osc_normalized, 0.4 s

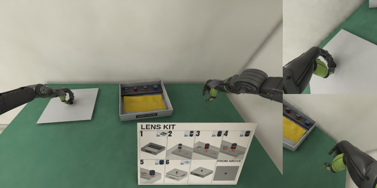R 476 -347 188, 0 0 -100, 100 0 0, 19, tips 15 23 124, 15 71 125, 6 44 74, -10 40 66, -21 40 59. L 596 462 41, 0 1 -100, -99 12 0, 23, tips 15 -28 124, 24 -65 125, 6 -67 125, -10 -40 60, -21 -40 55. Base. Camera 103 -2 621, 68 -2 -73, -3 -100 0

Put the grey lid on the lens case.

[0.000, 0.003, 0.001, 0.000, 0.000, 0.000, 0.60, 0.000, 0.000, 0.000, 0.000, 0.000, 0.000, 0.000, 0.000, 0.000, 0.000, 0.000, 0.000, 0.000, 0.000, 0.000, -0.003, -0.018, 0.277, 0.000, 0.000, 0.000, 0.83, -0.001, -0.005, -0.006, 0.000, 0.000, 0.000, 0.000, 0.000, 0.000, 0.000, -0.003, -0.008, -0.001, -0.004, -0.007, 0.000, 0.000, 0.000]
